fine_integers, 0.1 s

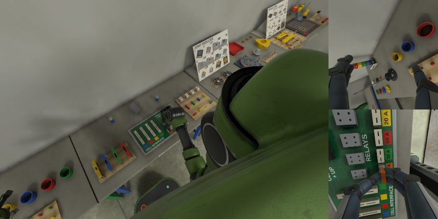R 399 -319 60, -12 -1 -99, -99 -1 12, 2, tips 0 -10 144, 12 10 146, -12 9 146. L 473 511 248, 63 47 -62, -50 -37 -78, 126, tips 0 75 145, 12 -74 147, -12 -74 147. Base. Head -37 57. Camera 88 -42 927, 43 -33 -84, -60 -80 0
39879,-31883,6029,21727,-21462,-1191,244,0,-1004,14403,1151,951,14624,-1151,948,14623,47290,51127,24780,-20473,10284,-4944,12610,0,7519,14543,1152,-7405,14655,-1151,-7405,14655,0,0,0,-6479,9994

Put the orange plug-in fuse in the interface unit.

39887,-31793,5687,21729,-21461,-1184,0,0,1397,13097,1151,-1291,13480,-1151,-1294,13479,47290,51129,24777,-20465,10286,-4939,12610,0,7519,14542,1152,-7410,14652,-1151,-7410,14652,-2,2,2,-6454,10001
